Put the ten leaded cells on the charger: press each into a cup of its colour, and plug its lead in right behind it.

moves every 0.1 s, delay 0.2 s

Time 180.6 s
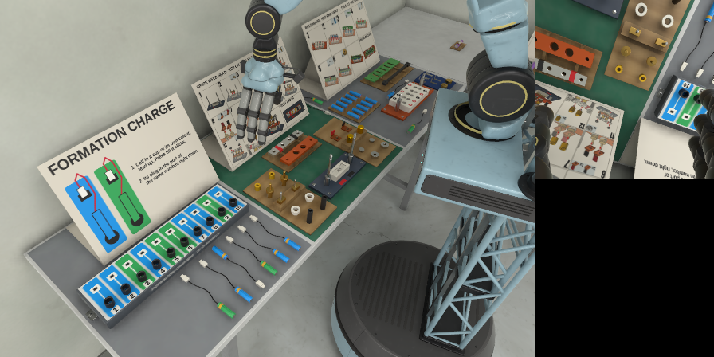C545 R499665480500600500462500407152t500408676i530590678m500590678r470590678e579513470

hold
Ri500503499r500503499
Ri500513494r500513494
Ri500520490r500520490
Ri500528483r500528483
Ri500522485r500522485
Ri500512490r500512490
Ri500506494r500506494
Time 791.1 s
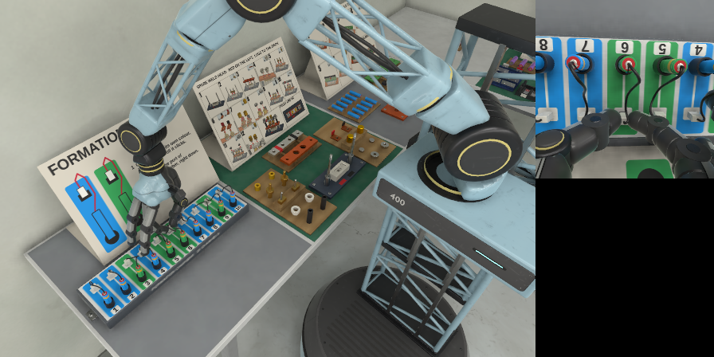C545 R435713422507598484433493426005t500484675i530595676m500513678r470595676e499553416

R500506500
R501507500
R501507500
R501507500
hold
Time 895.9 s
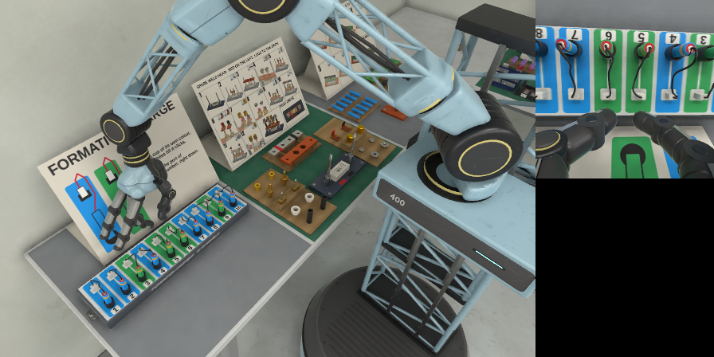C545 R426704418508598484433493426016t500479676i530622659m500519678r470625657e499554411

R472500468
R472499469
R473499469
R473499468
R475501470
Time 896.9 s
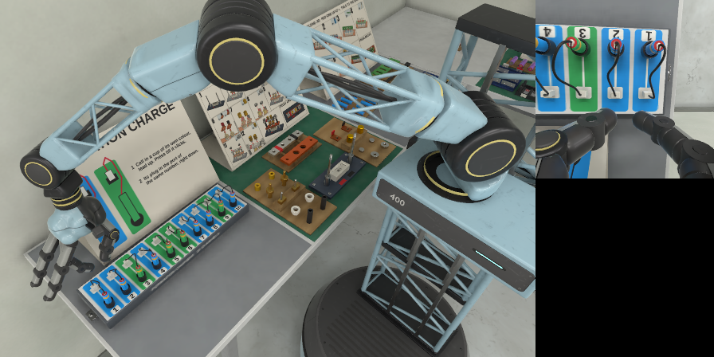C545 R398705386508598485433494426016t500479676i530622659m500519678r470625657e488573394

R496500495
hold
hold
hold
R501502499
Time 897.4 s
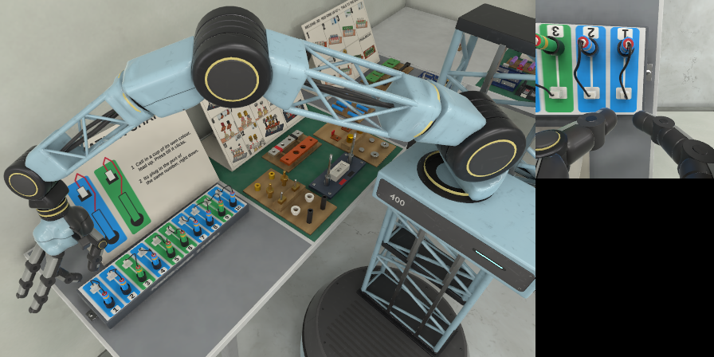C545 R394705382507599484433493426016t500479676i530622659m500519678r470625657e487576392

R501504498
R501507497
R502509497
R503509497
R503508497
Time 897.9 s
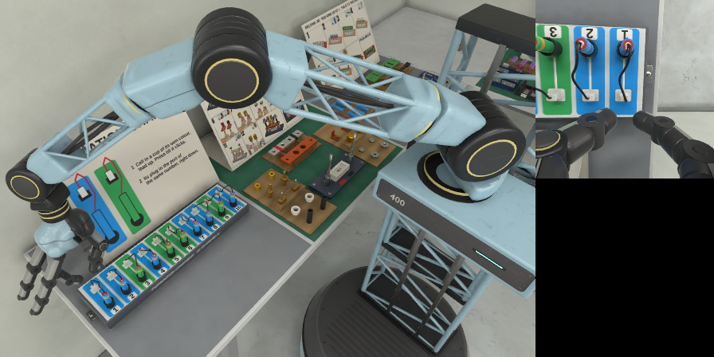C545 R395708381507598484433493426016t500479676i530622659m500519678r470625657e487577392

R503506496
R503506496
R503505496
R504504497
R504503497
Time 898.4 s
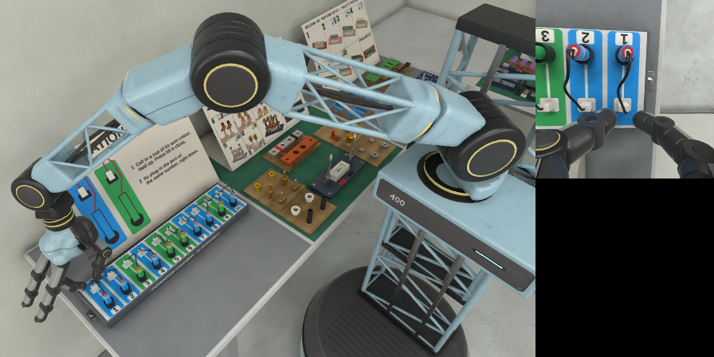C545 R396712379507599484433493426016t500479676i530622659m500519678r470625657e487578391

R504502498
R502502498e501499495
R501501498
hold
hold
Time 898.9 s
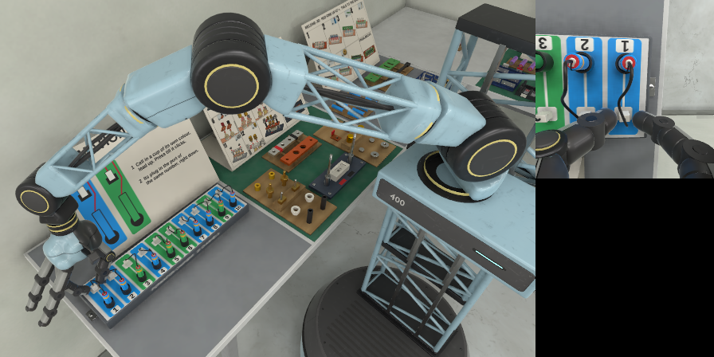C545 R398713378507598484433493426016t500479676i530622659m500519678r470625657e487578389

hold
hold
R501500500t500503500i500503498m500498500
R501501500t500506500m500494500
hold
Rt500503500m500494500
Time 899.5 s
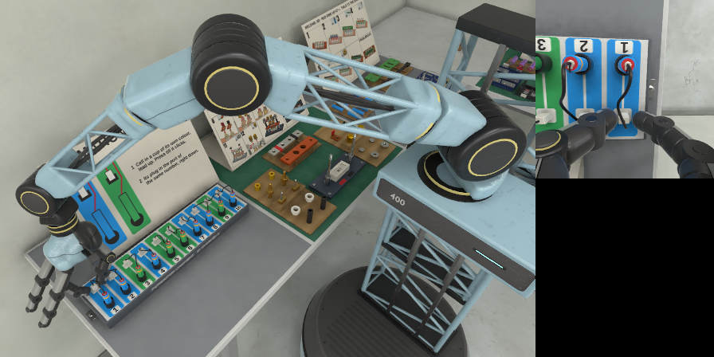C545 R398713378507599484433493426013t500481676i530623658m500517678r470625657e487578389

Rt500502499m500498499
Rt500508497i500497503m500489495r500497503
Rt500514494i500493506m500480490r500493506
Rt500518492i500493506m500474487r500493506
Ri500492506r500492506
Ri500492506r500492506
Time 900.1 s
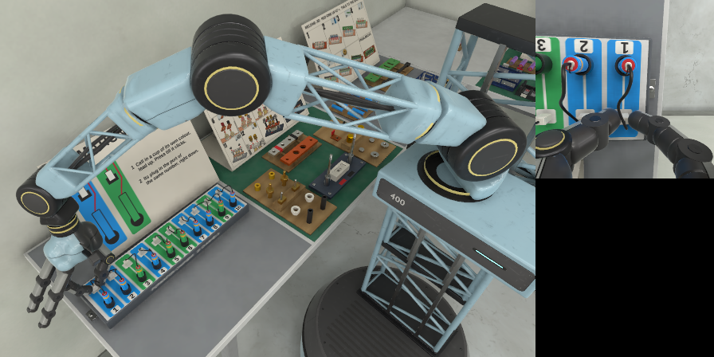C545 R398714378507599484433493426006t500484676i530620661m500513678r470621660e487578389

Rt500517492i500492506r500492506
Ri500492505r500492505
Ri500492505r500492505
R500501500i500492505r500492505
R500502500i500492505r500492505
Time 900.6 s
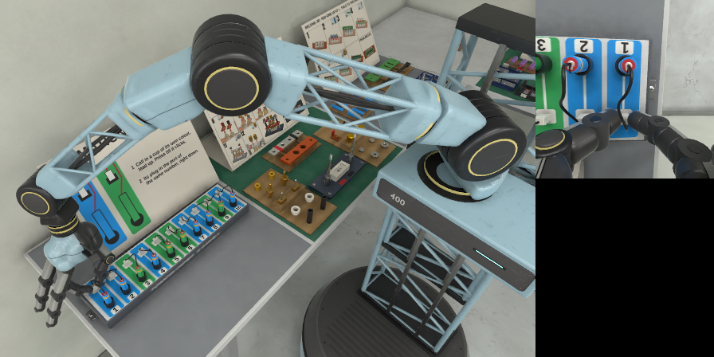C545 R398714378507599484433493426006t500484676i530609669m500513678r470609669e487578389

R500503500i500493504r500492504
R500504500
R500505500
R500506500i500498501r500496501
hold
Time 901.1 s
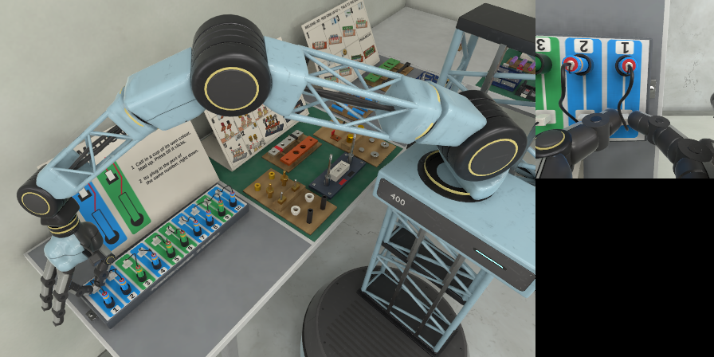C545 R398714378507599484433493426005t500485675i530598675m500513677r470595676e487578389

R500506500
hold
hold
R500504500
R500502500
R500501500
R500499500
R500498500
R500498500
R500498500
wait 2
Rt500509497m500487495
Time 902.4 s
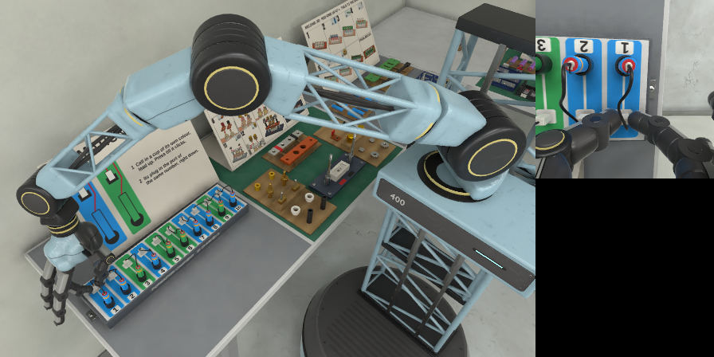C545 R398714378507598484433493426005t500484675i530598675m500513678r470594676e487578389

R501498500t500500499m500499500
Rt500499500m500501500
hold
Rt500499500m500500499
R500500500i500502499m500501500r500502499
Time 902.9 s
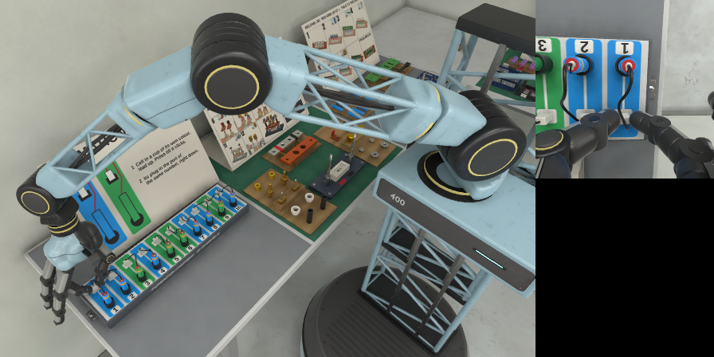C545 R398713378507599484433493426010t500482676i530598675m500516678r470594676e487577389

Rt500497500i500503498m500503500r500504498
Rt500497500
Ri500504498r500504498
Ri500513492r500512494
Ri500516490r500520488
Ri500516489r500519488
Ri500513490r500513491
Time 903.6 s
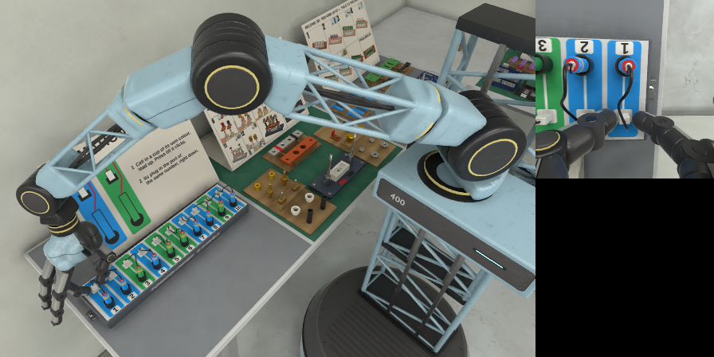C545 R398713378507599484433493426016t500479676i530607670m500518678r470604671e487577389

Ri500509493r500508494
Rr500506495
hold
Ri500501499r500503498
hold
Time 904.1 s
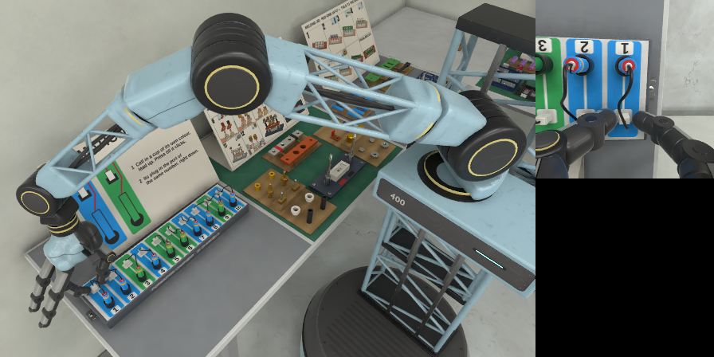C545 R398713378507598484433493426016t500479676i530624658m500518678r470622659e487577389

hold
R499499501
R498498502
R497497503
R496496504
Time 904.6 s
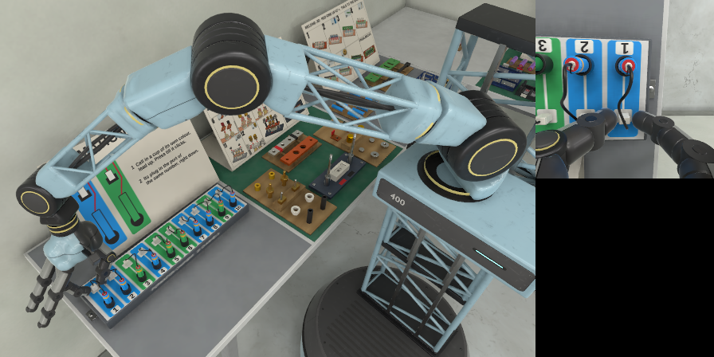C545 R398713378507599484433493426016t500479676i530624657m500518678r470625657e487577390

R495493504
R495491504
R496486504
R498482505
R500477504
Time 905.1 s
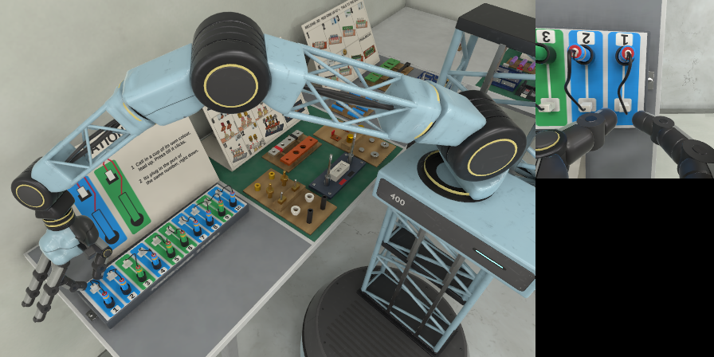C545 R396710380507599484433493426016t500479676i530625657m500518678r470624657e487577391

R504474504
R509471505
R512470507
R512475506
R509483503
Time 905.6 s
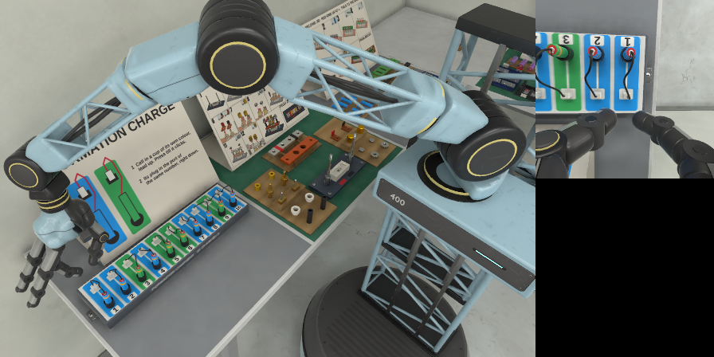C545 R398696383507599484433493426016t500479676i530625657m500518678r470624657e492565393

R505492501
hold
hold
hold
hold
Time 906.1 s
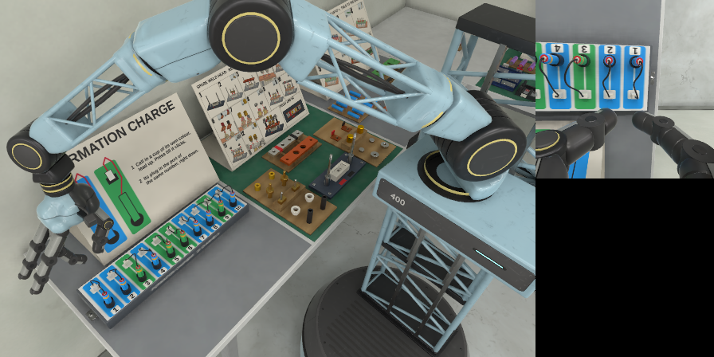C545 R401690384507599484433493426016t500479676i530625657m500518678r470624657e495561393

hold
R500501500
hold
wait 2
R505497501t500497500m500503500
R511493502t500493500m500507500
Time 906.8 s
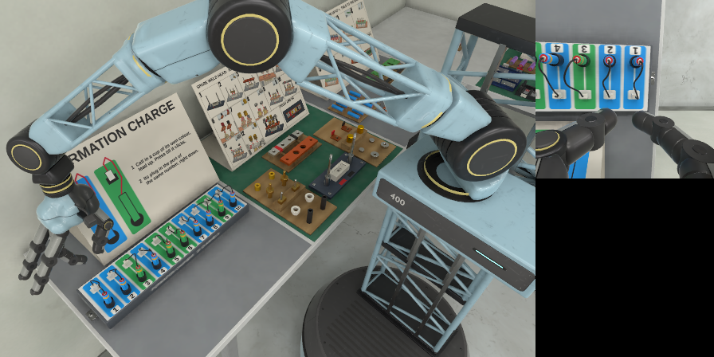C545 R401690384507598484433493426016t500479676i530625657m500518678r470624657e494561393

R519486505t500490500m500510500
R526482506t500488500m500511500
R529479507t500488500m500512500
R530479508t500488500m500512500e523471500
R529480509t500488500m500512500
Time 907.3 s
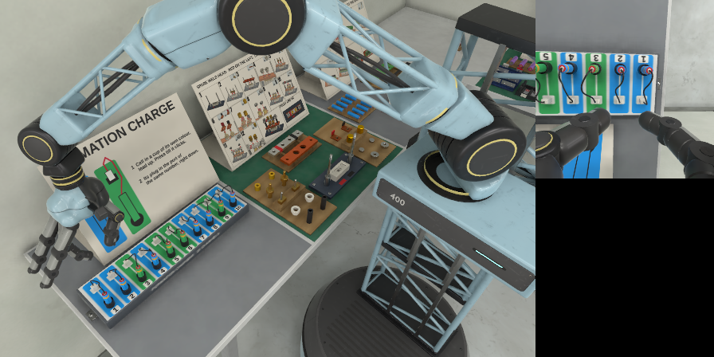C545 R410685386507599484433493426037t500469676i530625657m500529678r470624657e502549394

R529482510t500488500m500512500
R529483513t500487500m500512500
R529485516t500487500m500512500
R528487517t500487500m500512500
R528488518t500487500m500512500
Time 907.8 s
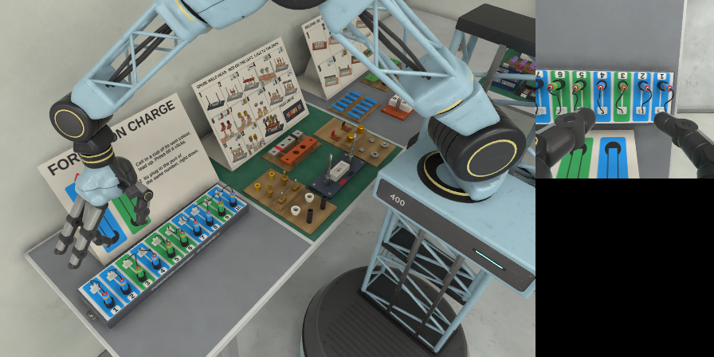C545 R426675392506599484433492426072t500452676i530625657m500547678r470624657e514535397

R528488519t500487500m500512500
R527488518t500487500m500511500
R521490514t500487500m500511500
R514494509t500489500m500511500
R507498505t500488500m500512500
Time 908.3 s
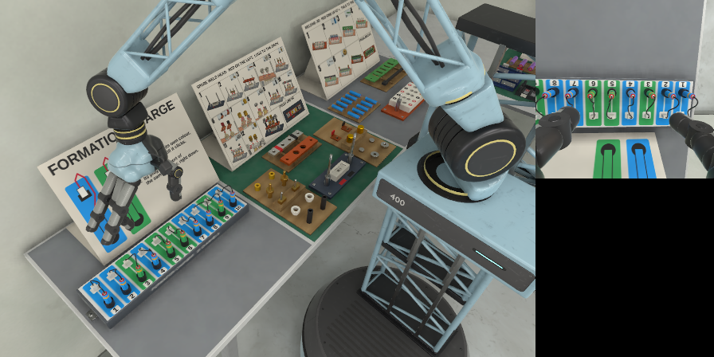C545 R440668401506599484433492426107t500434676i530625657m500565679r470624657e525526401

Rt500489500m500512499
Rt500488500m500512499
Rt500487499m500511499
Rt500490500m500510500
hold
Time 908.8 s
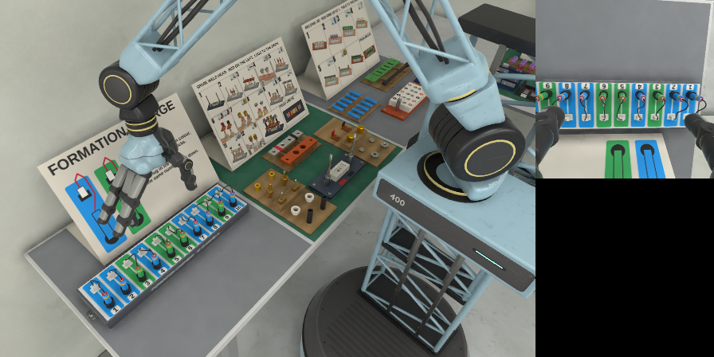C545 R443667403507599484433493426143t500417676i530625657m500583678r470624657e526525402

Rt500496500
hold
hold
hold
hold
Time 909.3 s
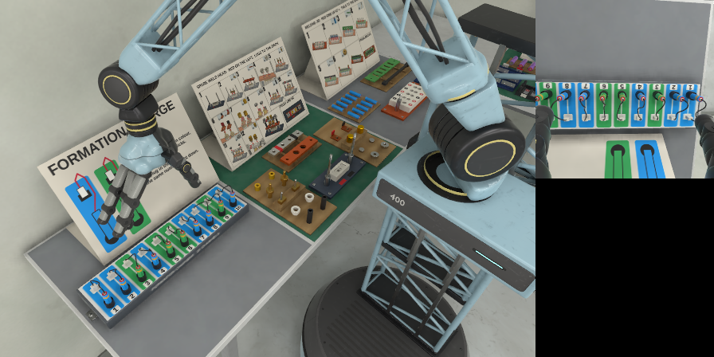C545 R443667403507599484433493426152t500407676i530625657m500591678r470624657e526525402

hold
hold
hold
hold
hold
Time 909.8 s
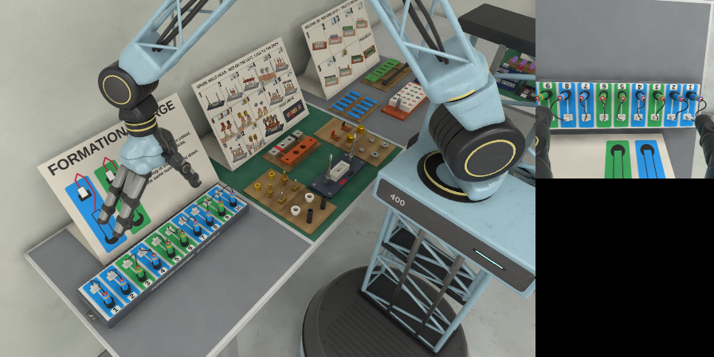C545 R443667403507599484433493426152t500407676i530625657m500591678r470624657e526525402

hold
hold
hold
hold
hold
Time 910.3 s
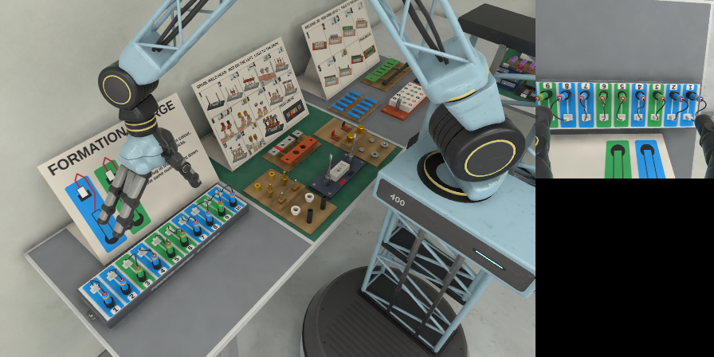C545 R443667403507599484433493426152t500407676i530625657m500591678r470624657e526525402

done
